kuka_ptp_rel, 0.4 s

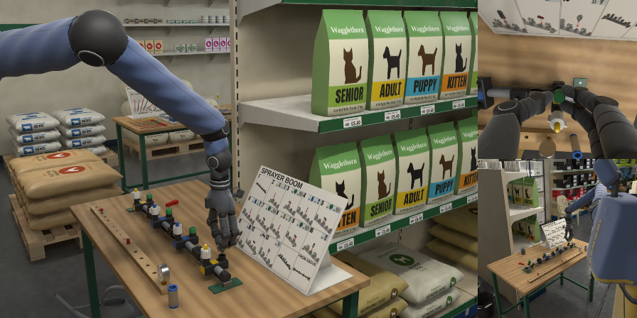R joints 54 109 -94 92 -51 10 -151, 242 -964 961, 0 0 -100, -69 -72 0, 12, tips 0 -18 176, 15 16 178, -15 16 177. Torso joints 889. Base. Camera -946 -1317 1584, 93 23 -28, 24 -97 -1

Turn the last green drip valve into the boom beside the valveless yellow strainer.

PTP_REL {A1 -0.06, A2 -0.01, A3 -0.18, A4 0.04, A5 0.25, A6 -0.02, A7 0.05}
GRIP(0.0)
